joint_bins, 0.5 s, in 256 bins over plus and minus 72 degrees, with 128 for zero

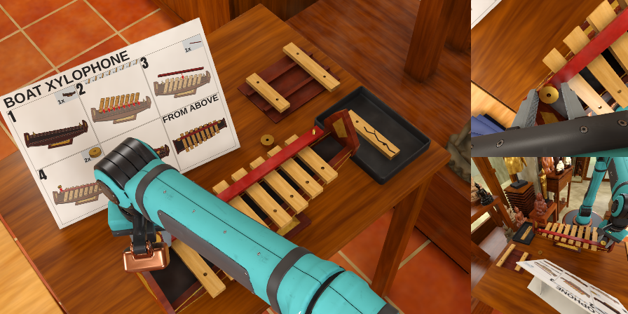R joints -19 8 94 0 77 -139, 705 217 140, 1 0 -100, -38 -92 0, 38. Camera 160 292 1140, 52 -24 -82, -49 -87 -5

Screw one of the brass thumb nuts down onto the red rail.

128 128 128 128 128 120 54
